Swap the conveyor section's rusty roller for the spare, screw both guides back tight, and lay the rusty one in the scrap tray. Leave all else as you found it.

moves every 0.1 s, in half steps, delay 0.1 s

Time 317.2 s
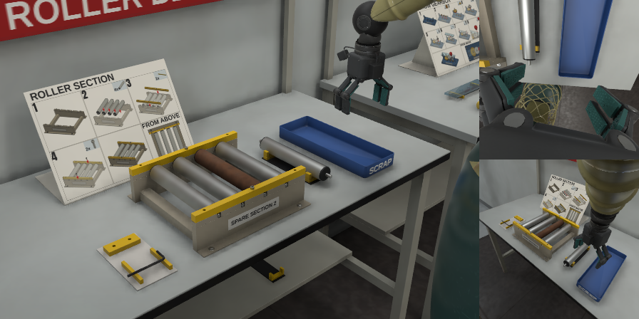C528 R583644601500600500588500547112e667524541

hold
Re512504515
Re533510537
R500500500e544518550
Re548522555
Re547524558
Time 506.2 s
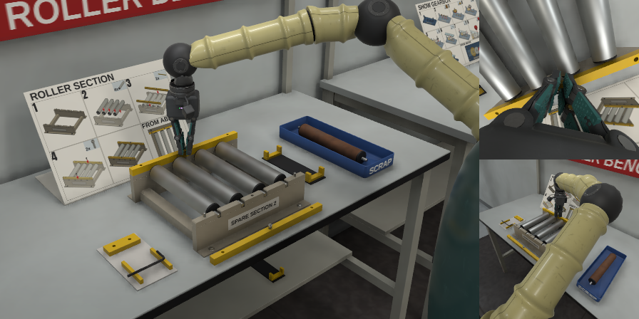C528 R467666589500600499401500512009e585586595

R489500505502610499500e485476467
R489500507502610499500e485476467
R492498508502612499500e485476467
R495498512502614499500e486476464
R497498513502616499500e488474464
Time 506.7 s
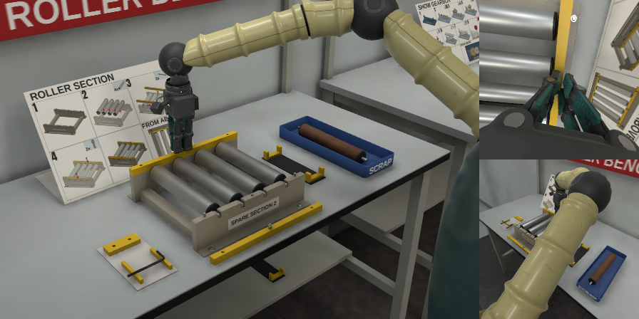C528 R464666591500600499451501587009e581580586

R499498513502616499500e488474464
R501498512502616499500e488472462
R505498511502616499500e489472459
R507498511502616499500e489472457
R508498508501616498500e488474456
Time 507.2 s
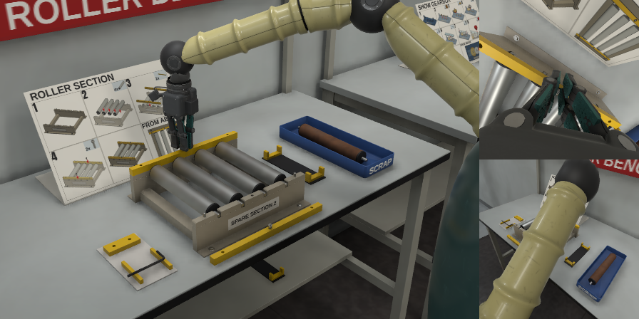C528 R465666595499600500563501577009e579573577

R512498505501618498500e490472453
R511498503501616498500
R513498501502616499500
R512498497502616499500
R511498495499618498500e484478442
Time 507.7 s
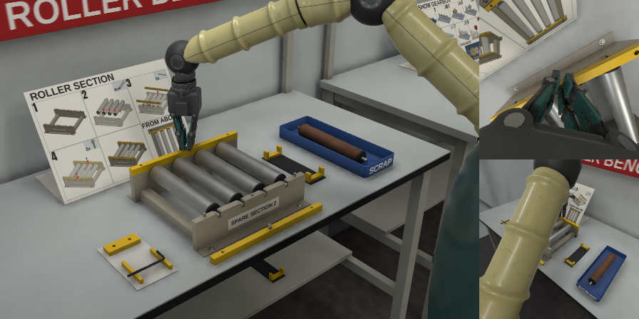C528 R468666596499600500598501479009e576565564

R511498493499618498500e482482441
R508498490500618500500e481486435
R505498488502618499500e478492431
R504498491501598498500e478496442
R501500496500554500500e487498468
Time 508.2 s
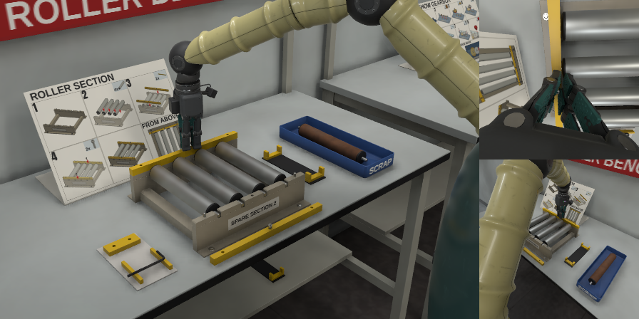C528 R471666593500600500528500404008e571561548

R499500498
hold
hold
R500500500500500500522
hold
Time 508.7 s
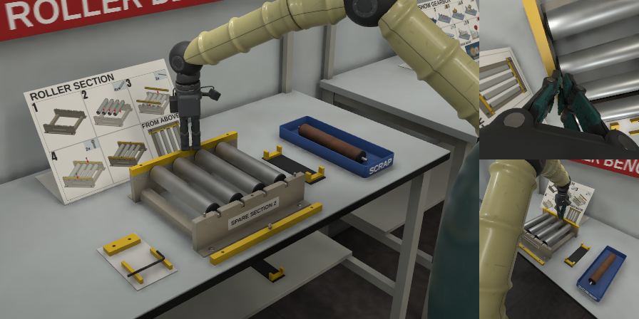C528 R471666593500600500513500401009e570561543

hold
hold
R500492500
R500470500
R506454492500488500500
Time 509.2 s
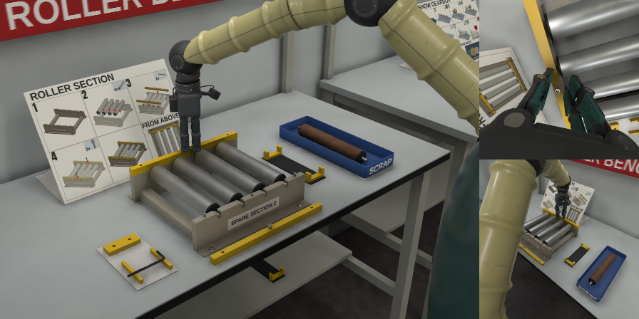C528 R471665593500600500513500401030e570560543

R518456474500462500500
R531470461500436500500
R538486450500418500500e550458516
R541494445499410498500e554460525
R543498445499408498500e553464529
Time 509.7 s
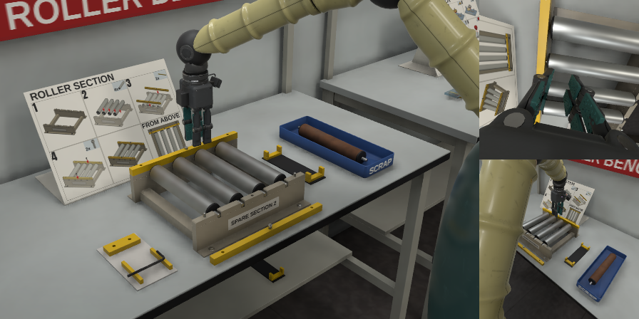C528 R477657584500600500561501420030e579551544

R543498445500408500500e554470531
R543498443500408500500e553474536
R543498443498408499500
R543498445498408499500
R545500444499408498500e549490543
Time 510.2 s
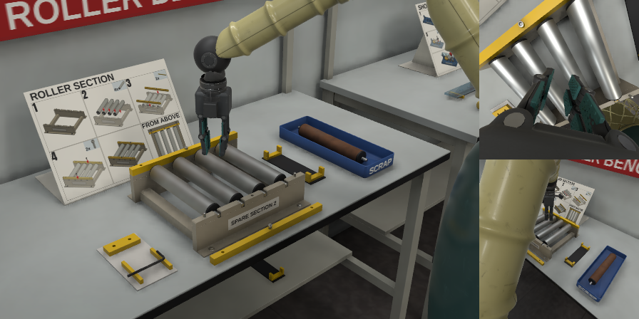C528 R489656569500600501600500495030e593543552

R545498443499408498500e545494546
R543496443499408498500e542498549
R543498445498410499500e540502549
R545500444498408499500e538508550
R545500444498408501500e534512551
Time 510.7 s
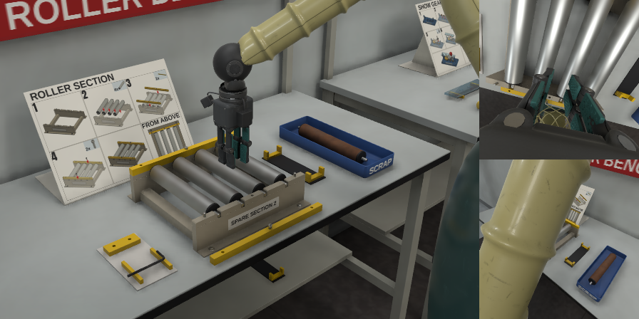C528 R501656554500600500568500573030e605541564

R543498445500408500500e530514550
R543498445499408498500e526518549
R543500445499410498500e521522546
R543500445499410498500e519524547
R542502447499412498500
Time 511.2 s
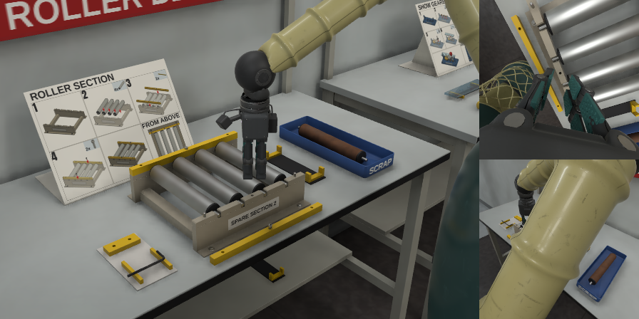C528 R513656539499600501489499599030e614545576

R537510453498424499500
R528526464498440499500
R519544476500460500500e483526521
R510558485500480500500
R502562493
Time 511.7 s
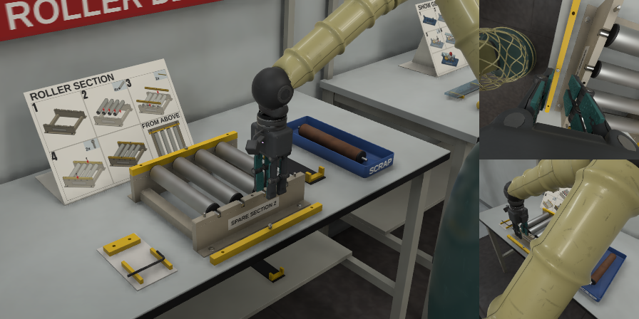C528 R521663529500600500437499578030e614551584

R501558498499498498500
R500542500
R501524502
hold
hold
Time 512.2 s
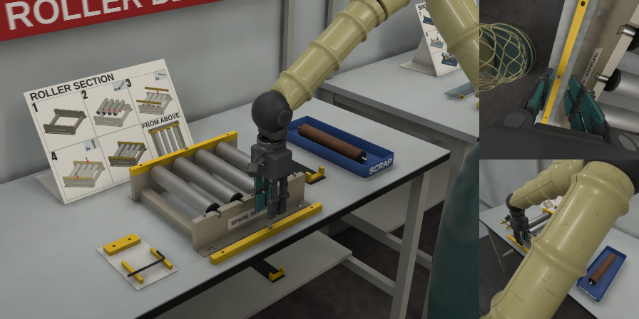C528 R521674529500600500436500577030e608555584

hold
R499500498
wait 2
R500506500e498506507
R500514500
R501526502
R499534502
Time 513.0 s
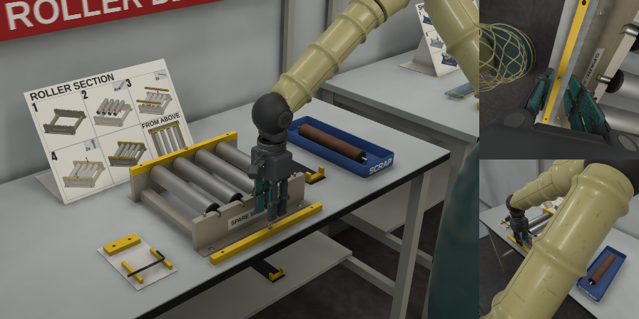C528 R521675528500600500436500577030e607556585

R498536501
R500536500
R502532499e486512504
R502526499
R500518500
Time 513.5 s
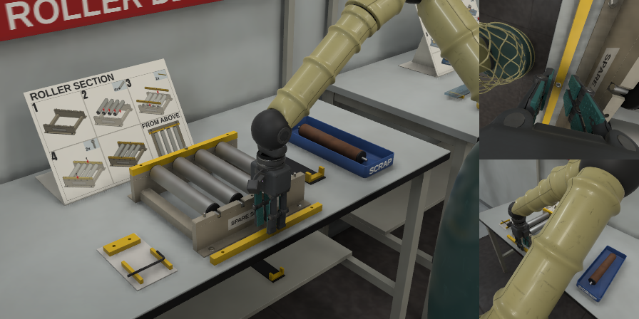C528 R521685529500600500436500577030e602559585

R499512498
R499506498
hold
hold
R500500500500500500470
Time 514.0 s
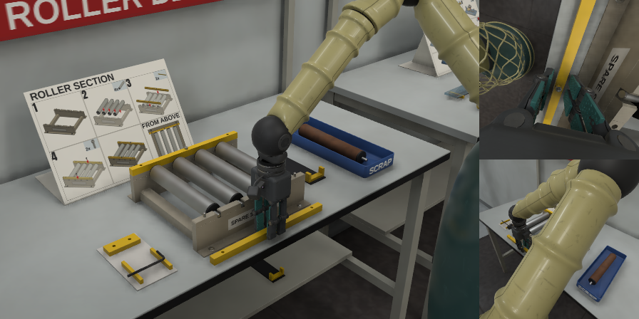C528 R521688529500600500436500577030e600560585

hold
hold
hold
R500498500
R500484500
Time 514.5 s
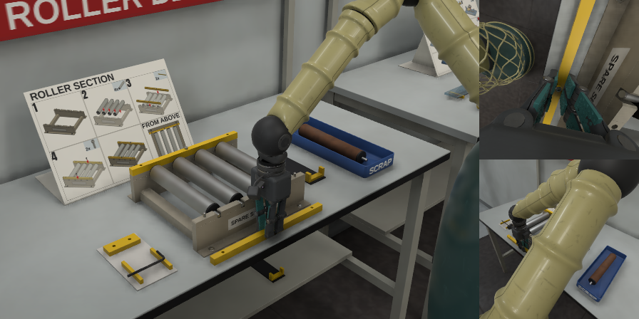C528 R521688529500600500436500577016e600560585

R500464500
R500438500e533482506
R500416500e543476507
R500406500e546474502
R498408501e543474499
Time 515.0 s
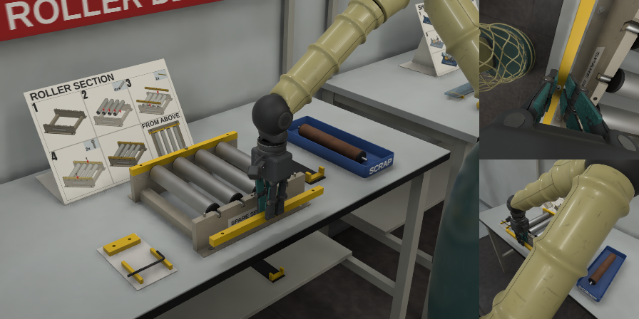C528 R521673529500600500436500577016e607556585

R490420509e532484502
R478436520
R468462535
R459480546
R462500543
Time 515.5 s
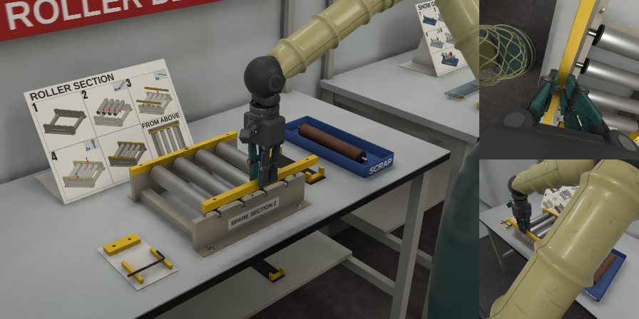C528 R516656535501600500436501577016e614552586

R471516532e485520514
R484528517
R495532505
R500526500501500502500
R501516498
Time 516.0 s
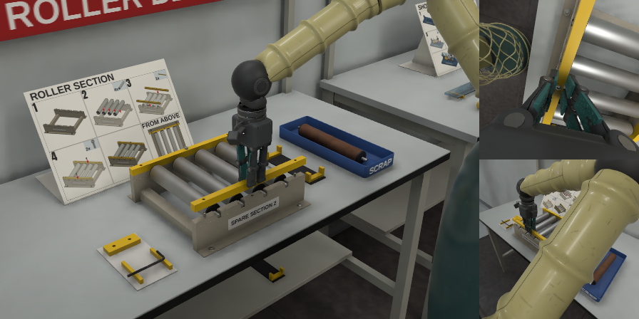C528 R510662541500600500436500577016e610557589

hold
hold
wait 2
R500502500
R498504499
R499508498
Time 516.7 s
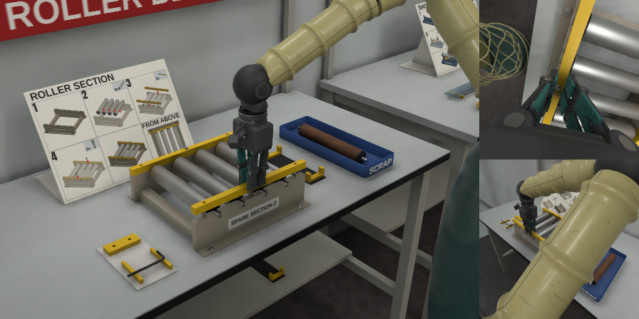C528 R511663541500600500436500577016e610557589

R500512500
R500516500
R500518500
R499516498
R499510498
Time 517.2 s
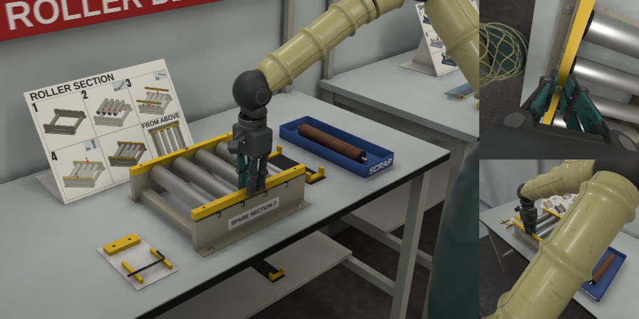C528 R510667541500600500436500577016e608558589

hold
hold
R500506500500500500514
R500506500500500500508
hold
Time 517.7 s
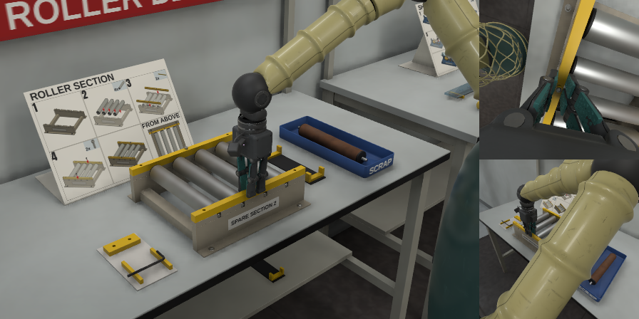C528 R510668540500600500436500577018e607558588

hold
R499502498
R499500498
R498496499
R498492501e503504505
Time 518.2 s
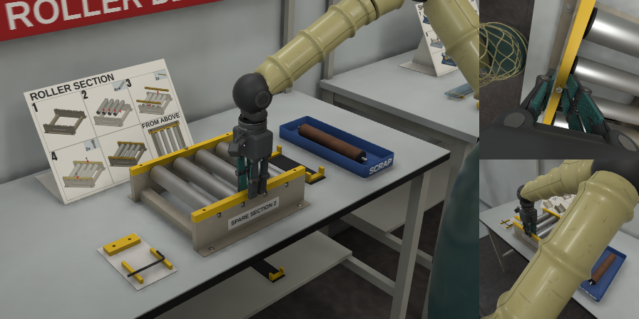C528 R510668540500600500436500577024e608558588

R500490500
R502490499
hold
hold
R498500499500494500500
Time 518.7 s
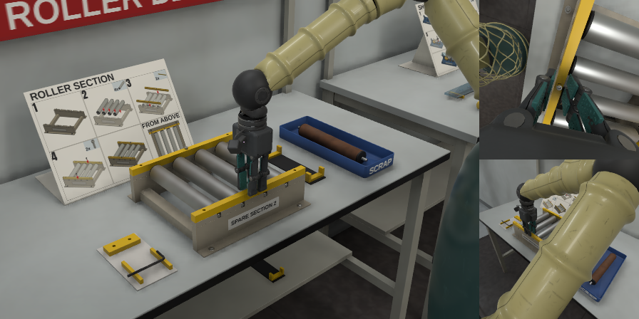C528 R510666540500600500436500577024e608558589

R497500497500484500500
R496500493500468500500
R495500489500450500500
R495500489500448500500e492528523
R497504488500460500500
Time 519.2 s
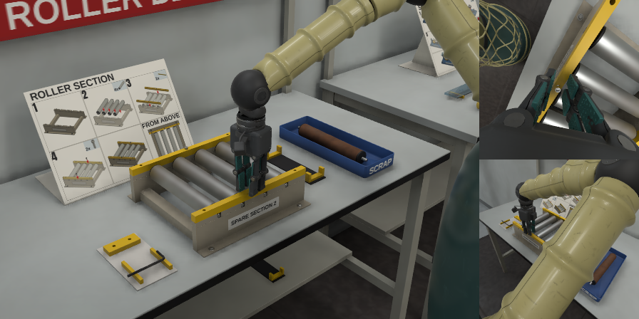C528 R510666539500600500417500556024e607561591

R496504493498476501500
hold
R499504498
R499504498500500500500
hold
R499504498500500500490
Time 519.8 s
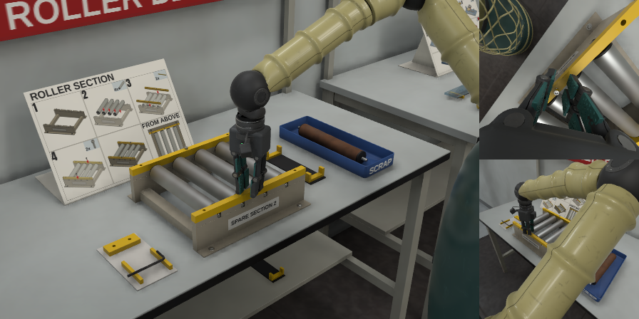C528 R509666538500600500409500542024e606564594

R499504498500500500490
R499504498499500498490
R498504501500500500487
hold
hold
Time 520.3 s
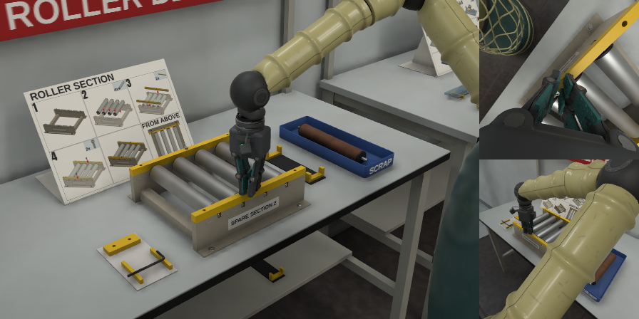C528 R509666538500600500409500542009e606564593

R497502503500524500500
R493502504500566500500e499472471
R491502506500596500500e497458457
R492502508500606500500e499452449
R494502510500608500500e499450442
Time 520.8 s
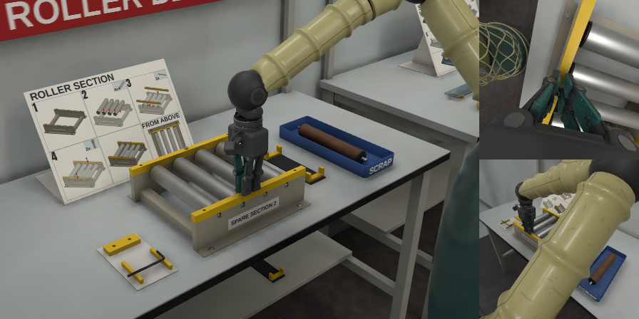C528 R508666539500600499442501581009e606559588

R497500511502608499500e500450438
R499500511502608499500e499450434
R501500510500606500500e500452430
R505500509500606500500e500452423
R506500509502606499500e499454419
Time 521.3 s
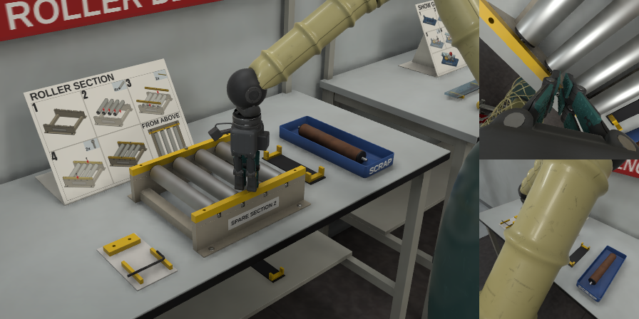C528 R507666542500600499536501593009e606546572

R508500506502606499500e496458416
R510500506502606499500e493460413
R511500503500606500500
R511500501499606498500
R512500497499606498500e488474400
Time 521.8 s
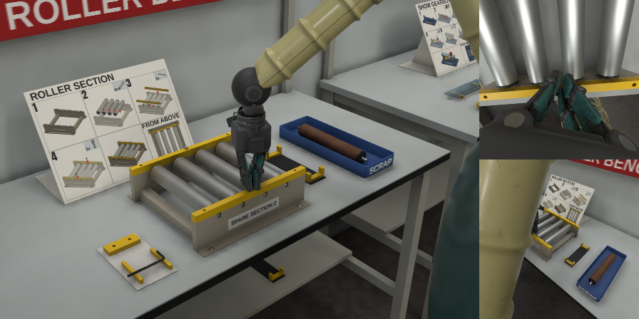C528 R510666544499600500598501521009e605535550

R511500495502606499500e490480399
R511500493502606499500e488484400
R510500491500606500500
R506500492500582500500
R500500494500540500500
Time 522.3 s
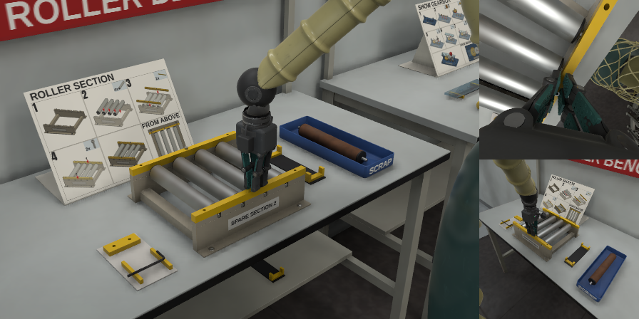C528 R513666543500600500572500430009e602530524

R499500496500510500500
hold
hold
R498500499500498500514
R498500499500498500510
